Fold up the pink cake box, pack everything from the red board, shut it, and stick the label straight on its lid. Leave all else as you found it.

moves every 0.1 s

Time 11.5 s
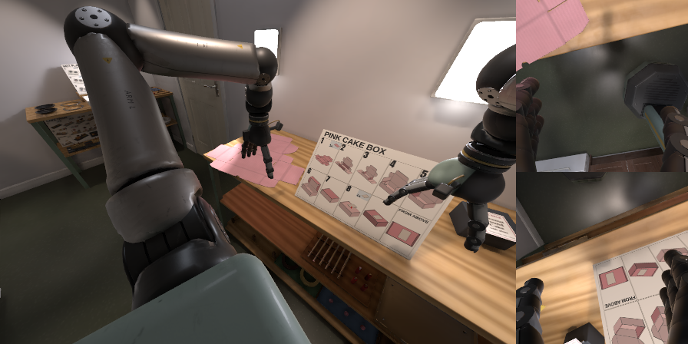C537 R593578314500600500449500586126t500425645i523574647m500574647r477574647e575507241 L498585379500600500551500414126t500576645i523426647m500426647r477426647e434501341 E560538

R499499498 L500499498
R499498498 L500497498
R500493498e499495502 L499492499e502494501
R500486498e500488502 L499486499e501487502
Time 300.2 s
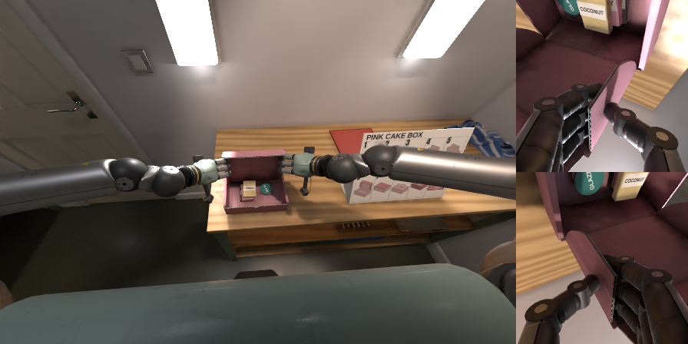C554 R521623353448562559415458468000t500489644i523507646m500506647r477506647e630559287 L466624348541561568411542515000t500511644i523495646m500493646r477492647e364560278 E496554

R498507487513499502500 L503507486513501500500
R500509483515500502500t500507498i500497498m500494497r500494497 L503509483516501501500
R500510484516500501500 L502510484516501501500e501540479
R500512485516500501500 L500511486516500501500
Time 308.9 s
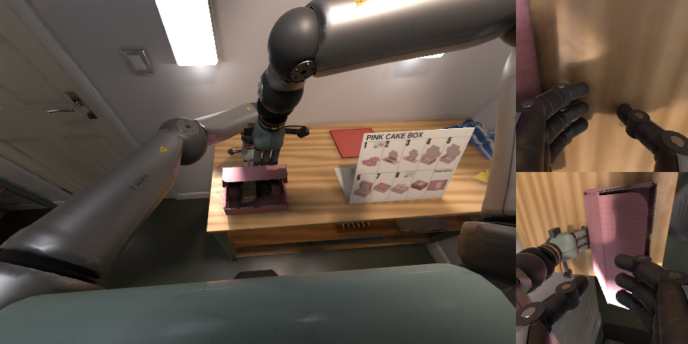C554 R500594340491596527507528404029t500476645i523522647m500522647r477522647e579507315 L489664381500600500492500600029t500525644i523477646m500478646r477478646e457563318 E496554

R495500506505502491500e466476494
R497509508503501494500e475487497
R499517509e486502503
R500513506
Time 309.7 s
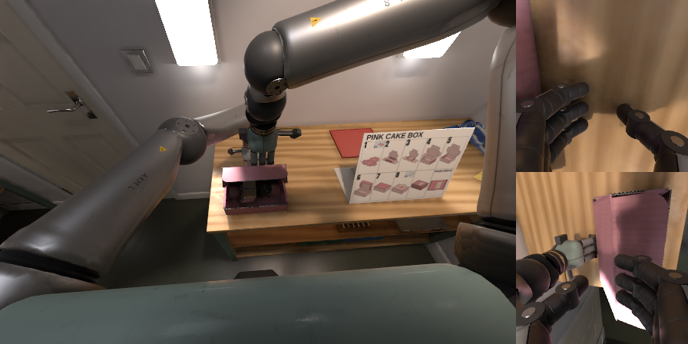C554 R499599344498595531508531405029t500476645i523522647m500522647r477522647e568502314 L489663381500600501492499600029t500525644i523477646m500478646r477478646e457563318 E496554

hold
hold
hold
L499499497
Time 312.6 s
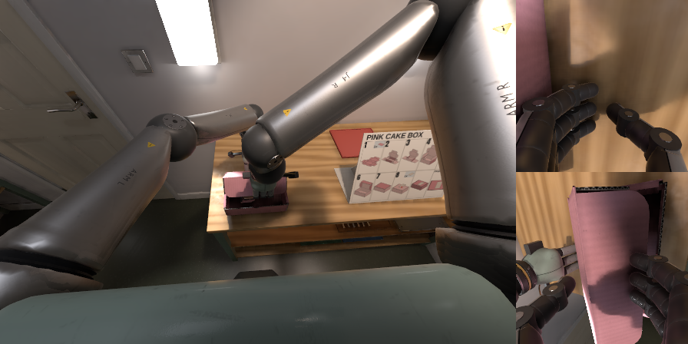C554 R500623334496589545507546411059t500461645i523538647m500538647r477538647e555513322 L490664377500600501492499600010t500514645i523487646m500487646r477487646e452562320 E496554

R500519504507500501500
R500519503508500501500
R500518501507500500500
R500519498505500500500m500500501r500499500
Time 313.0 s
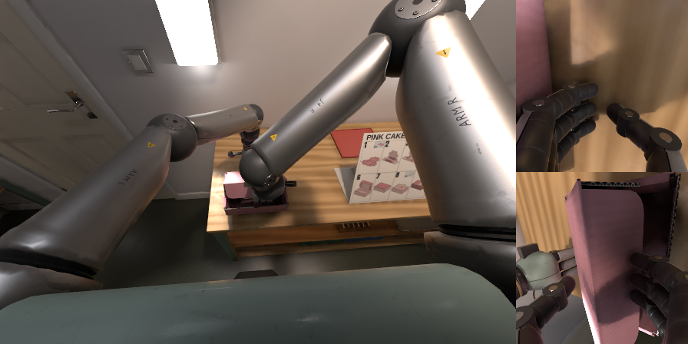C554 R500630336496585553507553416059t500461645i523538647m500538646r477538647e548520324 L489664377500600500492500600010t500514645i523487646m500487646r477487646e452562319 E496554

R500517497
R500511498i500499500
R500503500501500500500
Lr500500501
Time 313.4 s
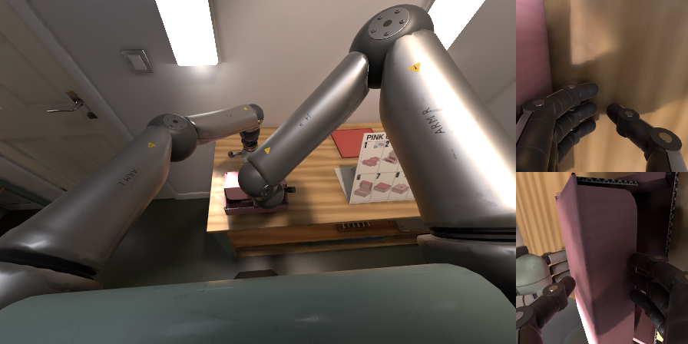C554 R500636335495583555507556417059t500461645i523538647m500538647r477538647e544524325 L489664377500600500492500600010t500514645i523487646m500487646r477487646e452562319 E496554

Lm500500501
R500501500499500500500m500499500
R500506498494500499500r500499500
R500510497488501499500
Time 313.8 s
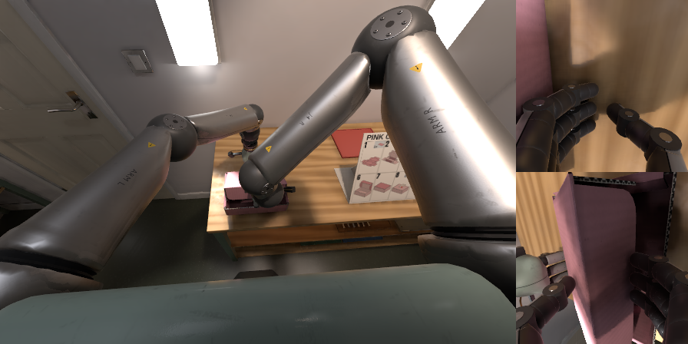C554 R500637335496585552507553415059t500461645i523538647m500538647r477538647e547525326 L490664377500600500492500600010t500514645i523487646m500487647r477487647e452562320 E496554

R499510497483500499500e528504503
R499508498481500499500i500499499r500498499 Lm500500499r500500499
R499506499481500499500
R500506498481500499500t500503500i500498500 Li500499501
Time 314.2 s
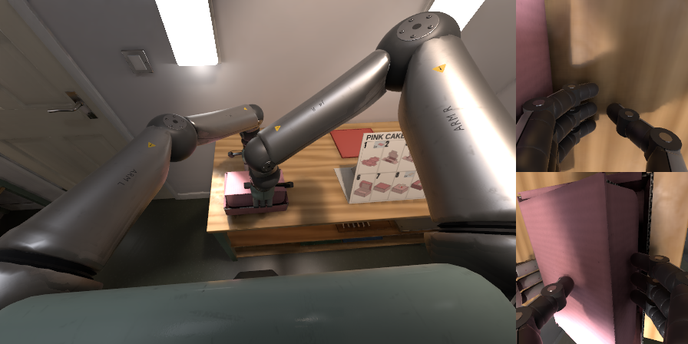C554 R500641333498596529507529405061t500460645i523538646m500539647r477539646e557526327 L489664377500600501492499600009t500514645i523487646m500487646r477487646e452562320 E496554

R500507495481500499500t500505499i500497500m500496499r500497500 Lr500499500
R500507492481500499500
R500507489483500499500t500500501i500501500m500501500r500501501
R500507488486500499500t500499500m500502500
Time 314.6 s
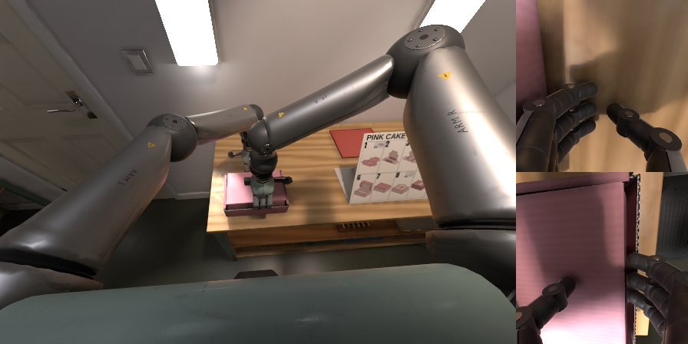C554 R501644330500600504507504400057t500461644i523536646m500536646r477536646e561530327 L490664377500600500492500600010t500514645i523486647m500487646r477487646e452562319 E496554

R500505491491499500500
hold
R499500498499500500500t500501500
hold
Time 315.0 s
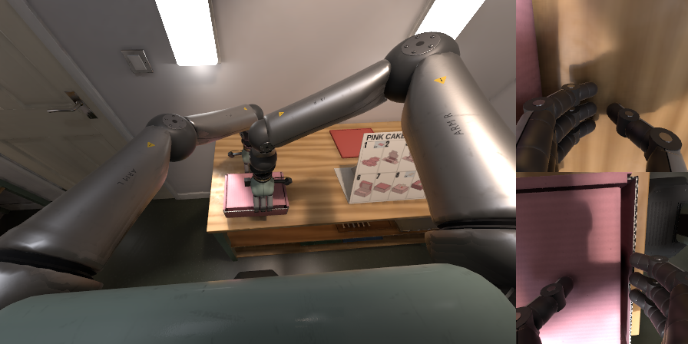C554 R501646328500600497508497400061t500459645i523538646m500538646r477538647e561532328 L489664377500600501492499600010t500514645i523486647m500487646r477487646e452562319 E496554

Rt500502501
R499497498i500498500m500498500r500498499 L499497499t500499500i500503499m500501500r500501500
R499484497t500505500i500495500m500495500r500495499 L499488500t500495500i500506499m500504500r500504500
R500470499499501501500t500508500i500492500m500492500r500491500e509481495 L499477501
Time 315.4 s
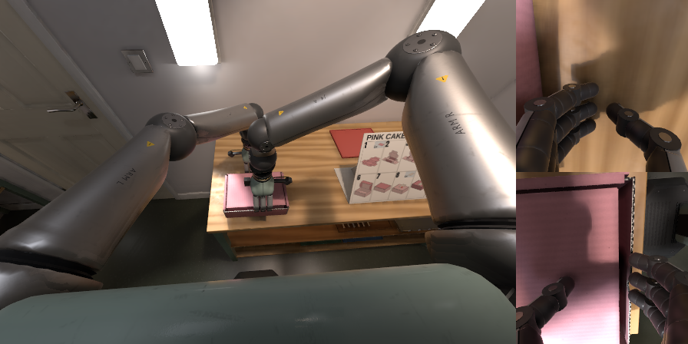C554 R501643328500600497508497400057t500461645i523536646m500536646r477536646e562530327 L490662377500600500492500600008t500513645i523488647m500488646r477488646e452561319 E496554

R504465503497506504500t500511499i500490500m500490500r500489500e524481493 L499470501500501500500t500495500i500505500m500504500r500504500
R509468507494511508500t500512500i500489500m500489500r500489500e538488491 L498467500500503500500t500495500i500504500m500504500r500504500
R512475509493514510500t500502500i500499500m500499500r500499500 L497469497500508499500t500496500i500504500m500504500r500504500
R512480511493514511500t500506499i500497500m500497500r500498500 L495472494501512499500t500497500m500504500r500505500
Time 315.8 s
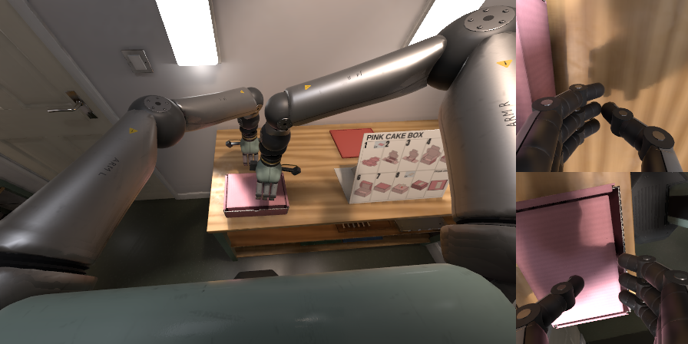C554 R504630331489599491494490401037t500472645i523526646m500526646r477525646e576524324 L489649378501600501498499600000t500508645i523494646m500492647r477492646e447552321 E496554

R513484511493514510500t500502500i500498500r500498500 L494476492502514498500t500497499m500502500r500501500
R513484511494514510500t500501500i500500501m500500501r500500501 L495479492503514498500t500493497i500503499m500504498r500502499
R513484511494514510500t500503500i500499500m500499500r500498500 L497480492503513498500t500491495i500504498m500506497r500503498
R514485511494514511500t500501500i500499500m500499500r500499500 L498480491503513498500t500491496m500506498
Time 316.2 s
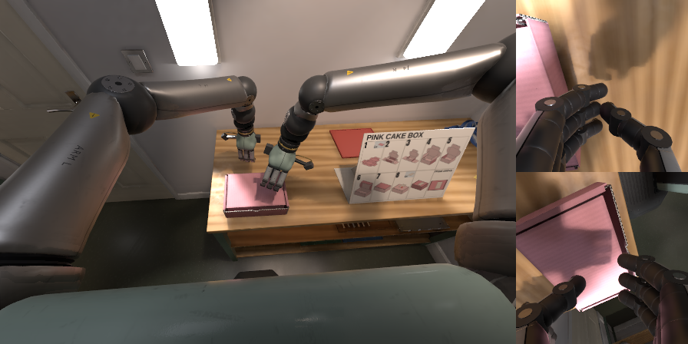C554 R509623336472595486476478405035t500473645i523526647m500526647r477525647e594527317 L487639375504600505518495598000t500506644i523497646m500492647r477496646e436544321 E496554

R514485512494514511500 L498480491503513498500m500506498
R514483514493514510500t500503499i500497499m500497499r500497499 L497479491503513497500t500493497i500501500
R515483514493513510500t500501500i500498500m500499500r500499500 L497479490503513497500
R516483515493513510500t500501500i500499500 L496478490503513497500
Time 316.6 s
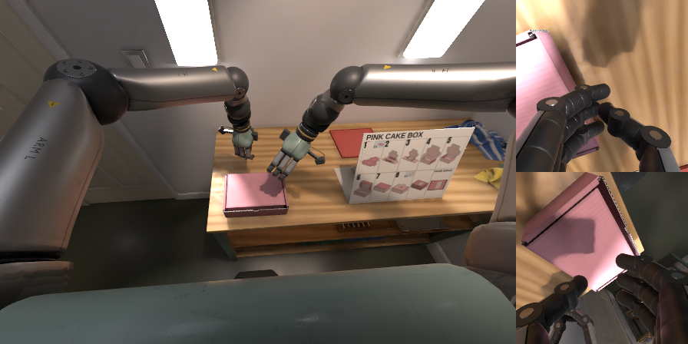C554 R515616342454587484462464415031t500475644i523523646m500524646r477523646e608532310 L486631372509599509537489592000t500504644i523499645m500491647r477497645e426537320 E496554

R517483517493514510500t500504500i500498500m500498500r500498500 L496478489503513497500
R517484517493513510500t500500501i500499500m500499500r500499500 L496478488503513497500
R519484517492513510500t500501500i500499500m500499500r500499500 L495478488503513497500
R519483517492513511500t500499500r500501500 L494477488503513497500
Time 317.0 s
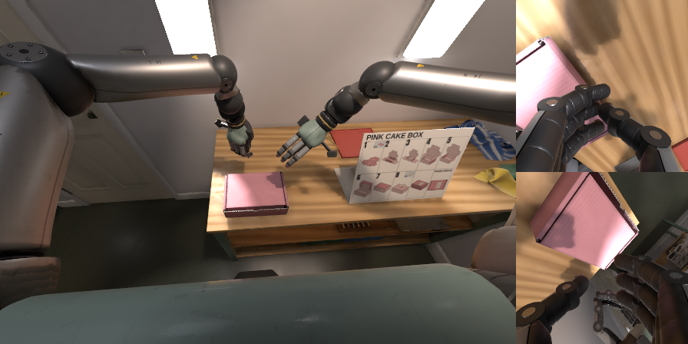C554 R523609350438577486452448429029t500477645i523522646m500523646r477522646e617536303 L485621368515598511554482582000t500504644i523499645m500491647r477497645e417531317 E496554

R519482516492513511500t500499500e514506486 L493476487503513497500e482484491
R519481517493513510500 L493476487503513497500
R518481518493513510500i500501500 L494476487503513497500
R518482519492513510500 L494477486503513497500
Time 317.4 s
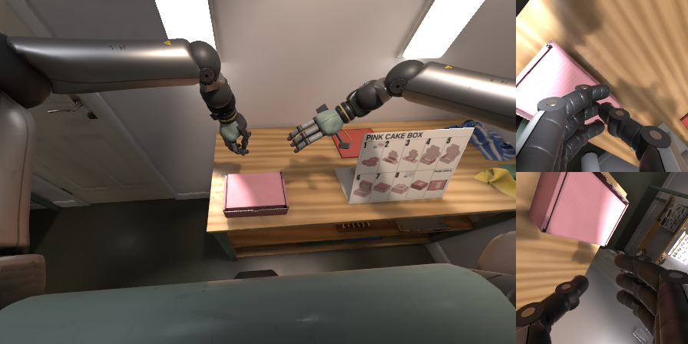C554 R531601358425565491449433446029t500476645i523522646m500523646r477523646e624539296 L483611363521597513568476569000t500504644i523499645m500491647r477497645e408525312 E496554

R517481520491513510500 L494477487503513497500
R517481521491513511500 L493476487503513497500
R517482521491512511500 L494476486503514497500
R517482520490512510500 L495476486503513497500
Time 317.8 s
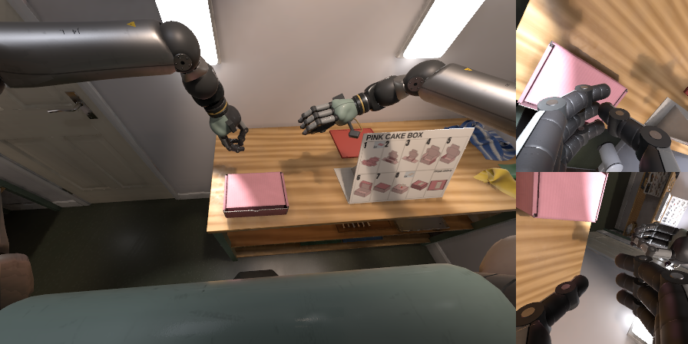C554 R539593368414551498452419465029t500476645i523523646m500523646r477523646e627543293 L481601357528595513579470553000t500504644i523499645m500491647r477497645e399521307 E496554

R519481520490512510500 L494477486502513497500
R521482519490512511500 L493477486502514496500
R524482518490511511500 L494477485503514496500
R527482517490510511500 L495477485503513497500
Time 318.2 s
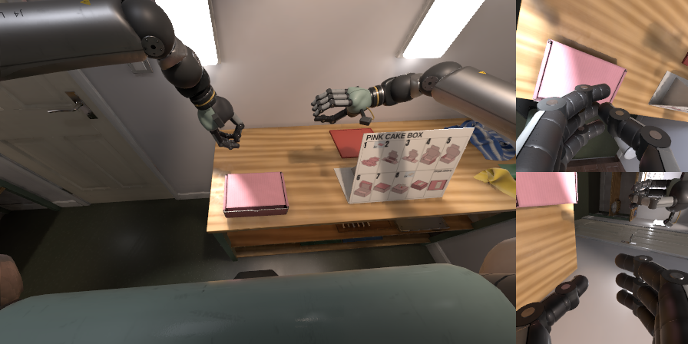C554 R547586376408539506460410484029t500476645i523523646m500523646r477523646e628547291 L479593352534593510586464537000t500504644i523499645m500491647r477497645e392518301 E496554

R531482516490510511500 L494479484503513497500
R532484515490510510500 L494480485504512497500
R520489508494506506500 L495487490502507498500
R506495502
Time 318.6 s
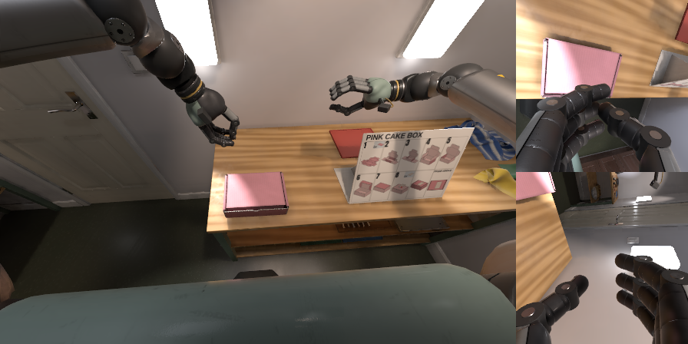C554 R561579384405526514474404504029t500476645i523523646m500523646r477523646e629550289 L477584346540591509589459518000t500504644i523499645m500491647r477497645e386516296 E496554

L499499499500501500500
R498500499500500500500 L499500500
hold
hold
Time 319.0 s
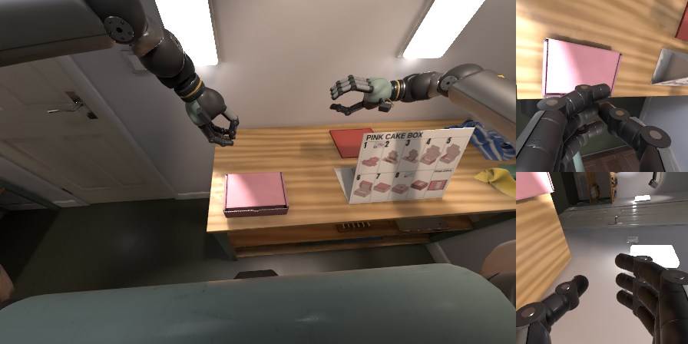C554 R561579384405526514474403504029t500476645i523523646m500523646r477523646e630550289 L477584346540591508590459518000t500504644i523499645m500491647r477497645e387516296 E496554

R499498498
hold
R498497499
hold
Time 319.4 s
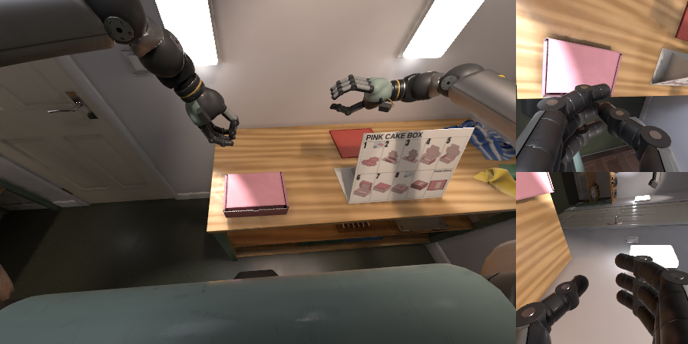C554 R561578384405526514474403504029t500476645i523523646m500523646r477523646e630550289 L477584346540591508590459518000t500504644i523499645m500491647r477497645e387516296 E496554

hold
hold
B500499500
B500495500
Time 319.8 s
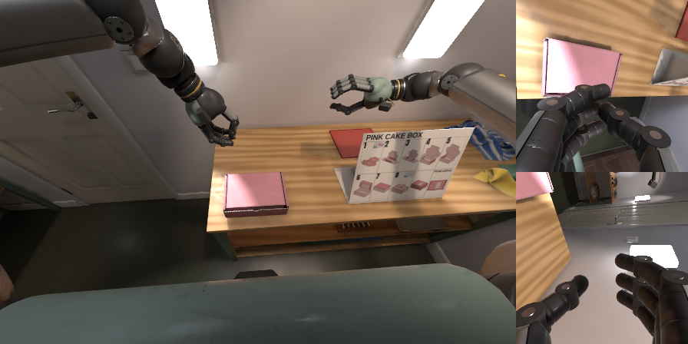C554 R561578384405526514474403504029t500476645i523523646m500523646r477523646e630550289 L477584346540591508590459518000t500504644i523499645m500491647r477497645e387516296 E496554

R499499498 B500489501
B500484501
B500478501
B499472501
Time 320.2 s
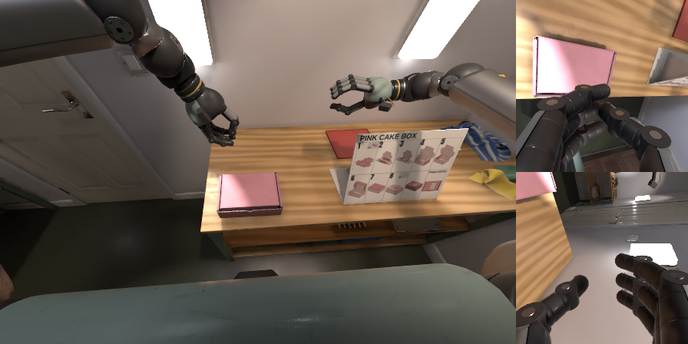C554 R561578384405526514474404504029t500476645i523523646m500523646r477523646e629550289 L477584346540591508590459518000t500504644i523499645m500491647r477497645e386516296 E496554

B499467501
B499464501
B500459502
B500455502
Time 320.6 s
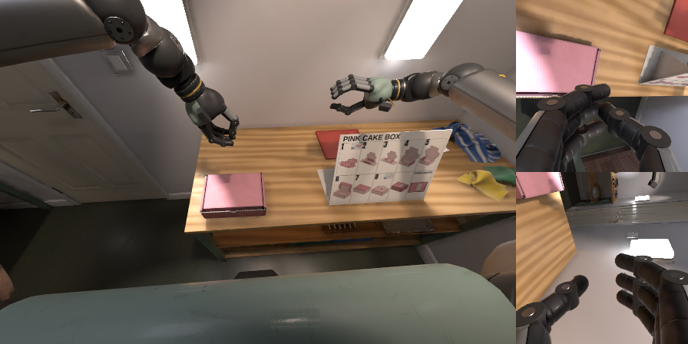C554 R561578384405526514474403504029t500476645i523523646m500523646r477523646e630550289 L477584346540591508590459518000t500504644i523499645m500491647r477497645e387516296 E496554

B499450502
B499446502
B499443503
B499440503
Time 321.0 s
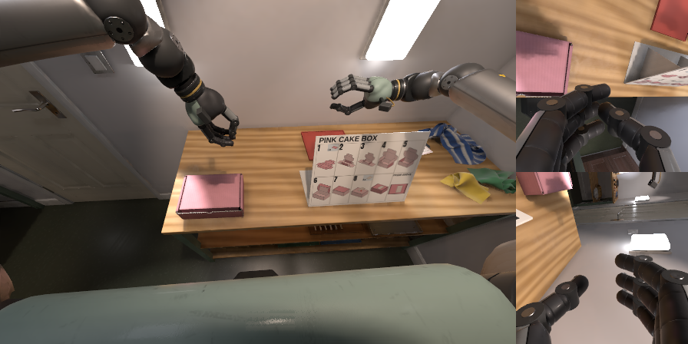C554 R561578384405526514474403504029t500476645i523523646m500523646r477523646e627550288 L477584346540591508590459518000t500504644i523499645m500491647r477497645e384516296 E496554

B499437502
B499436502
B499433503
B499432503
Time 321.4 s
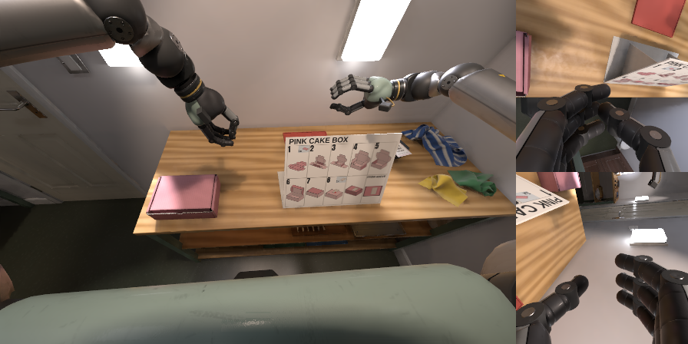C554 R561578384405526514474403504029t500476645i523523646m500523646r477523646e630550289 L477584346540591508590459518000t500504644i523499645m500491647r477497645e387516296 E496554

B499431503
B499432503
B499432503
B499432503
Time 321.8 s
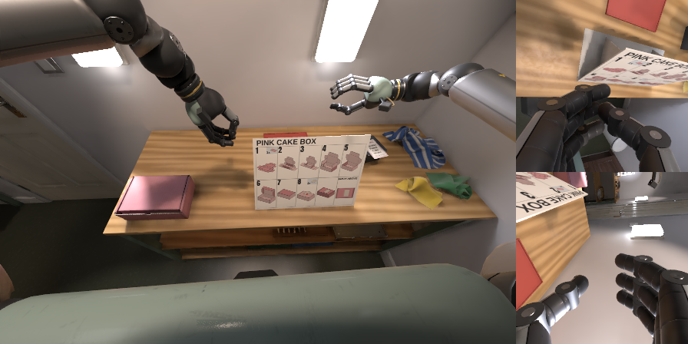C554 R561578384405526514474403504029t500476645i523523646m500523646r477523646e630550289 L477584346540591508590459518000t500504644i523499645m500491647r477497645e387516296 E496554

B499433503
B499435503
B500437502
B500438502
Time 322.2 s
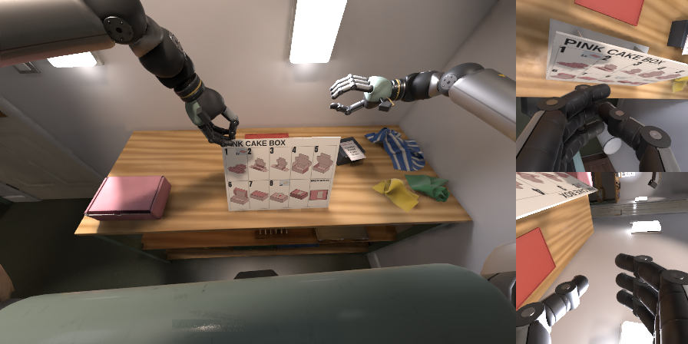C554 R561578384405526514474403504029t500476645i523523646m500523646r477523646e626550289 L477584346540591508590459518000t500504644i523499645m500491647r477497645e383516296 E496554

B499441503
B499445503
B499448502
B499452502
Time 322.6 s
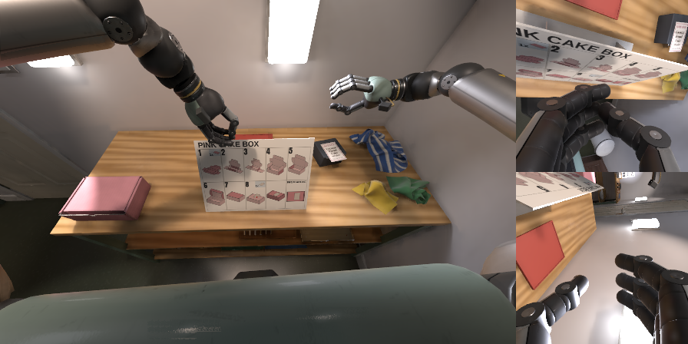C554 R560578384405526514474403504029t500476645i523523646m500523646r477523646e627550289 L477584346540591508590459518000t500504644i523499645m500491647r477497645e383516296 E496554

B499456502
B500461501
B500466501
B499471501
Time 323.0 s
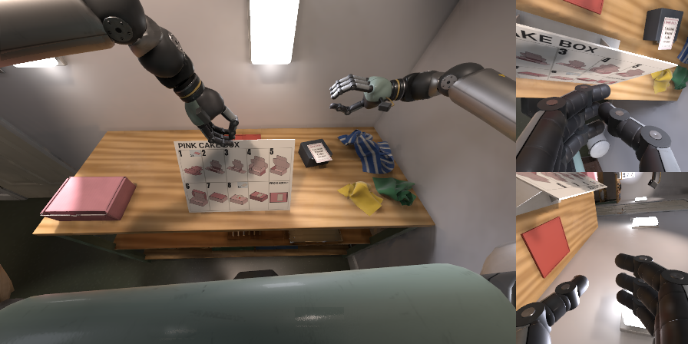C554 R560578384405526514474403504029t500476645i523523646m500523646r477523646e627550289 L477584346540591508590459518000t500504644i523499645m500491647r477497645e384516296 E496554

B499477501
B500482501
B500487501
B500492501
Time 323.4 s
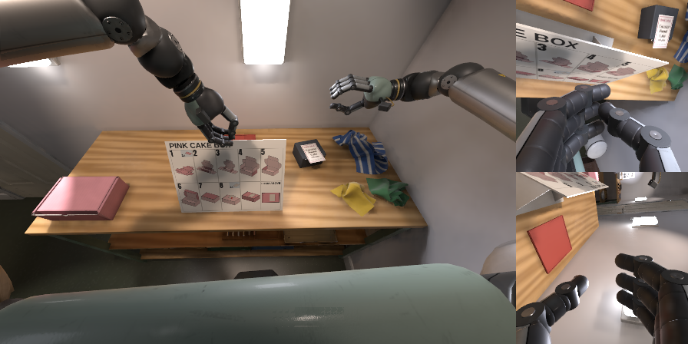C554 R560578384405526514474403504029t500476645i523523646m500523646r477523646e629550289 L477584346540591508590459518000t500504644i523499645m500491647r477497645e385516296 E496554

hold
hold
hold
hold
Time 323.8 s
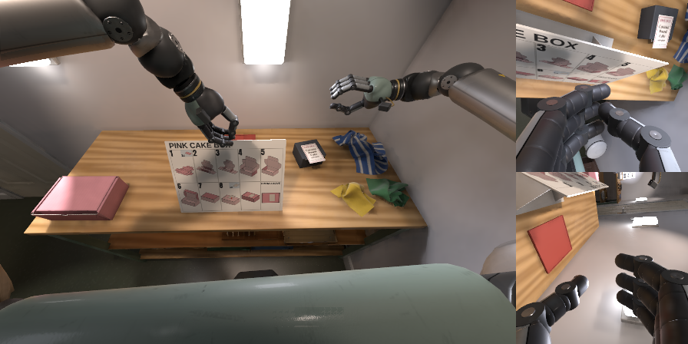C554 R561578384405526514474404504029t500476645i523523646m500523646r477523646e630550289 L477584346540591508590459518000t500504644i523499645m500491647r477497645e387516296 E496554

hold
hold
hold
hold
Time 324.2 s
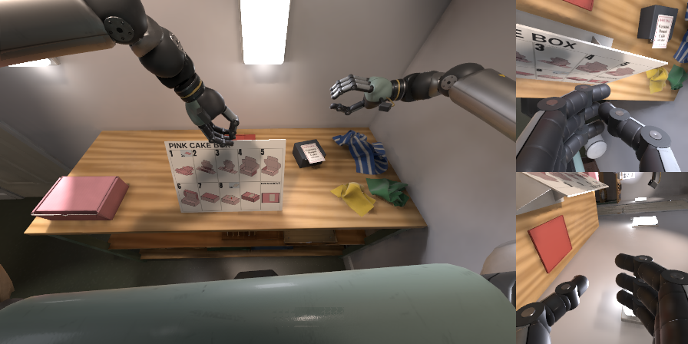C554 R561578384405526514474403504029t500476645i523523646m500523646r477523646e629550289 L477584346540591508590459518000t500504644i523499645m500491647r477497645e387516296 E496554

hold
R504514497
R510529496
R514538495
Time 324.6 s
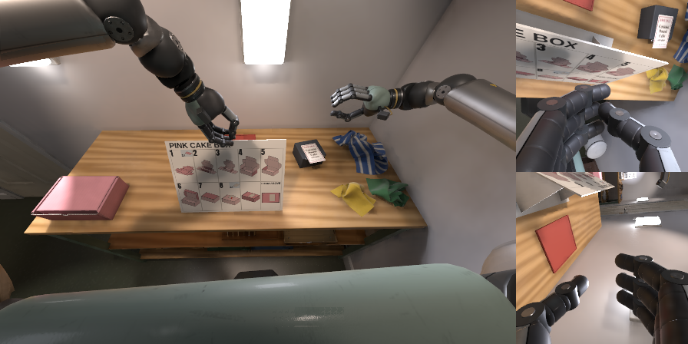C554 R564586383405526514474403504029t500476645i523523646m500523646r477523646e630552289 L477584346540591508590459518000t500504644i523499645m500491647r477497645e387516296 E496554

R513538495
R513541495
R512540495
R512540495
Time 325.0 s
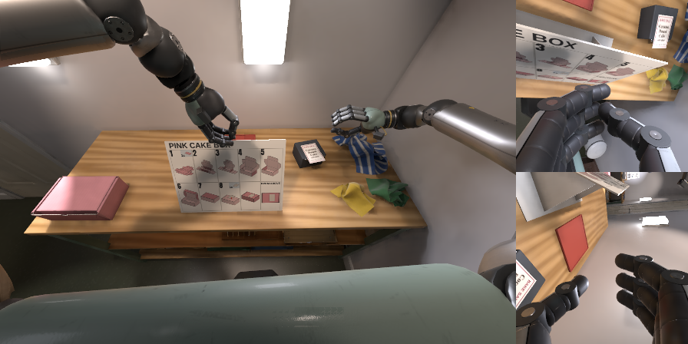C554 R570605381405526514474403504029t500476645i523523646m500523646r477523646e629557289 L477584346540591508590459518000t500504644i523499645m500491647r477497645e387516296 E496554

R513539495
R514539495
R513541495
R512540496
